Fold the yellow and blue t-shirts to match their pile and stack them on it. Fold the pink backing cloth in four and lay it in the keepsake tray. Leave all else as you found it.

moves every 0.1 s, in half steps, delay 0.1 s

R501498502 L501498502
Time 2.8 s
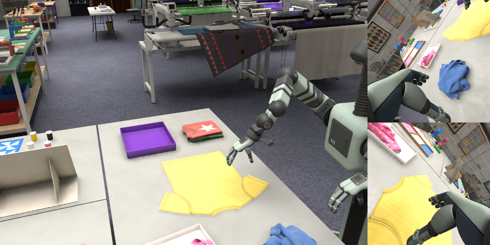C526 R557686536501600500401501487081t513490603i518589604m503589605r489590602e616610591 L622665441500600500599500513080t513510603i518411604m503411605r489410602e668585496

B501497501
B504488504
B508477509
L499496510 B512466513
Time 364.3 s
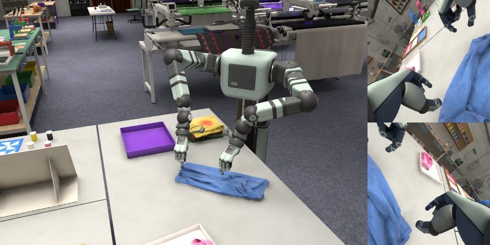C526 R495694549499600498478498402018t513518605i513561606m506537562r492534556e487593620 L540693531500600500570500572019t512483605i513439605m506463562r492466556e623623548

R496488453502490499500 L453488456498514499500
R495486455501490498500 L453488456498514501500
R495486455501490498500 L453488456499516502500
R498488458502490501500 L457486462500514500500
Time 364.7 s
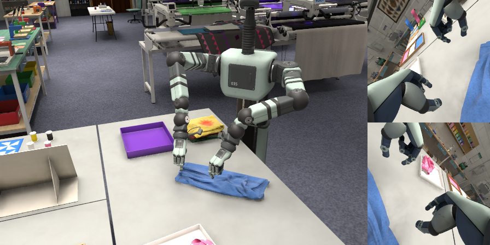C526 R494692538500600499486499401018t513518605i513561606m506537562r492534556e490595616 L529691520500600500577500563019t512483605i513439605m506463562r492466556e614621549

R499492475 L475490478500508500500
R500496494500498500500
hold
hold
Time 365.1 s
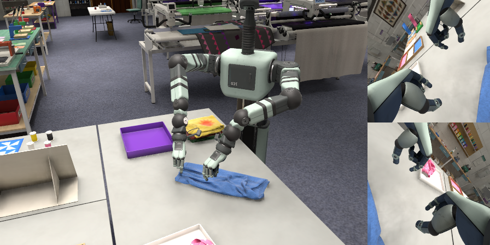C526 R493691533501600501490501401018t513518605i513561606m506537562r492534556e493597614 L524690516500600500581500559019t512483605i513439605m506463562r492466556e608620550

L501498502
hold
R499500502
R499500502
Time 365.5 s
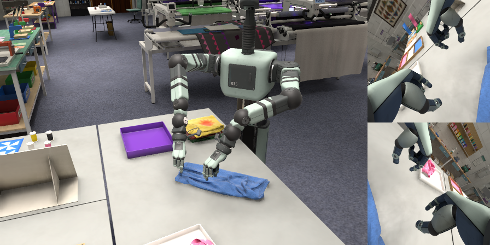C526 R493691533501600500489500401018t513518605i513561606m506537562r492534556e493598614 L524689516500600500581500559019t512483605i513439605m506463562r492466556e608620550

hold
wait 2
B500503497
B500508491
B499514485
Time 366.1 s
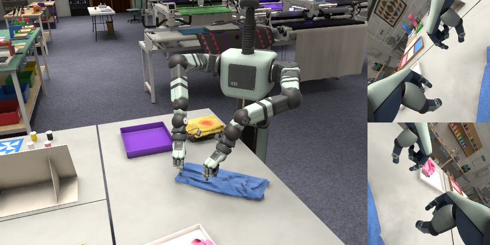C526 R493691534501600500489500401018t513518605i513561606m506537562r492534556e493598614 L524689516500600500581500559019t512483605i513439605m506463562r492466556e608620550

B499519479
B499524473
B499530467
B499535462
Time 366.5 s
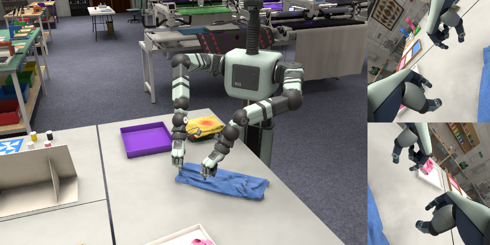C526 R492691536501600500483500401018t513518605i513561606m506537562r492534556e497598616 L522689517500600500584500554019t512483605i513439605m506463562r492466556e608620545

B499540456
B499544451
B499548447
B500552443
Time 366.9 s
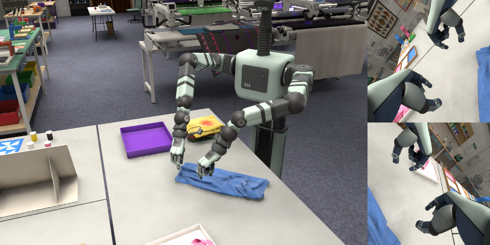C526 R491691542501600500470500405018t513518605i513561606m506537562r492534556e507598620 L519689518500600500591500542019t512483605i513439605m506463562r492466556e607620535

B500556438
B500559434
B500562432
B500564430
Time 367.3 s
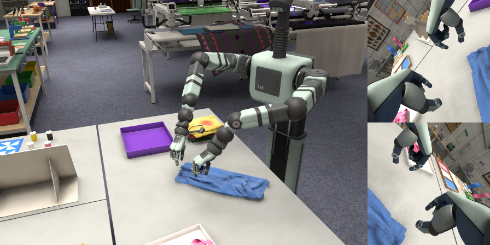C526 R491691549501600500453500412018t513518605i513561606m506537562r492534556e521598624 L514689521500600500597500524019t512483605i513439605m506463562r492466556e603620521

B500566427
B500567426
B501569424
B501569424
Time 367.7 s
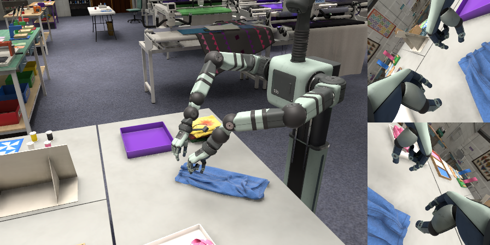C526 R493691558501600500435500424018t513518605i513561606m506537562r492534556e539598624 L509689526500600500600500503019t512483605i513439605m506463562r492466556e596620506

B501569424
B500568424
B500568425
B500567426
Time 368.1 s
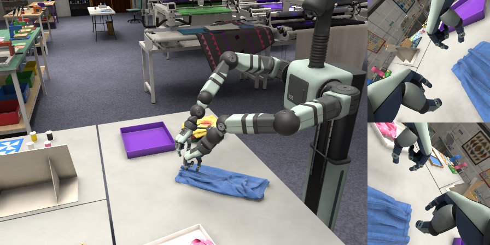C526 R497691566501600500419500442018t513518605i513561606m506537562r492534556e557598620 L505690532500600500598500479019t512483605i513439605m506463562r492466556e585620492

B501565429
B500562431
B500559434
B500557437
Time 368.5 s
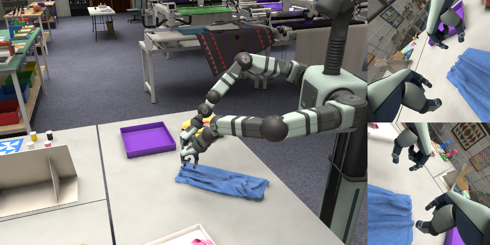C526 R502691573500600500408500461018t513518605i513561606m506537562r492534556e572598613 L502689538500600500591500458019t512483605i513439605m506463562r492466556e572620482

B500553442
B499549446
B499545450
B499541455
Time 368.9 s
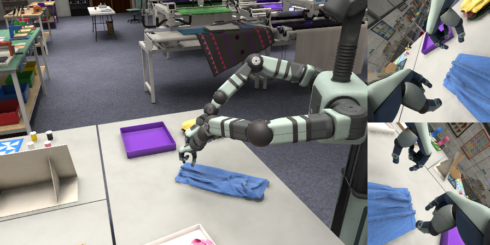C526 R508691578501600500402500478018t513518605i513561606m506537562r492534556e584598605 L501690543500600500582500442019t512483605i513439605m506463562r492466556e560620476

B499536459
B499531465
B499526472
B499521478
